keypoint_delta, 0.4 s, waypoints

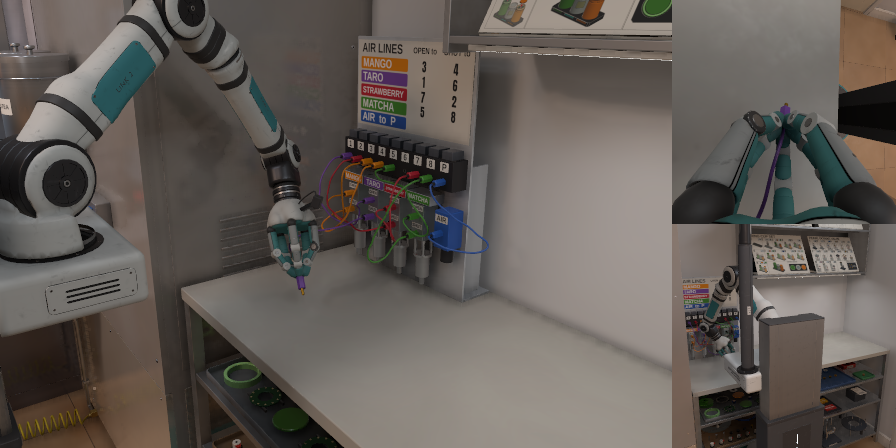R -79 491 1161, 17 83 -53, -95 28 13, 5, tips 0 -12 148, 8 -3 146, 4 9 146, -7 7 147, -9 -4 147. Base. Camera 594, 0 32 95, 100 0 0

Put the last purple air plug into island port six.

R477468503561477515573477495t500504498i496502498m496494496r508491493l505502497
